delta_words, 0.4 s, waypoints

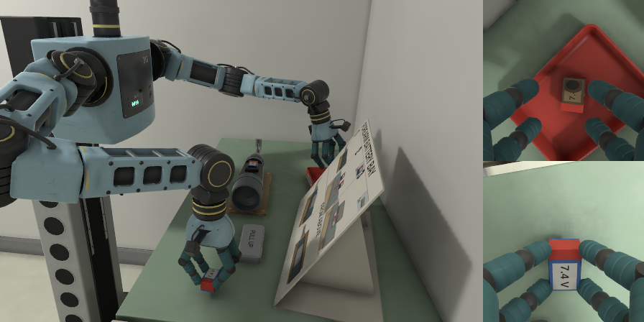R -52 448 540, 0 100 0, -96 0 27, 20, tips 19 -17 130, 19 20 130, -19 19 131, -19 -17 131. L 286 403 1018, 31 95 -6, -69 18 -70, 37, tips 18 27 131, 19 -27 131, -19 -27 131, -19 27 131. Base. Camera 1269, 0 37 93, 100 -1 0

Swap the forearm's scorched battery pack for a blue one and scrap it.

R right 2 up 58 away 13 ccw 25 tipright 3 close 15t500524488i500464479m500463478r500536478 L left 48 up 58 away 69 tipaway 4 ccw 1 tipright 1 open 1t500500500i500500500m500499500r500501500 B500500500
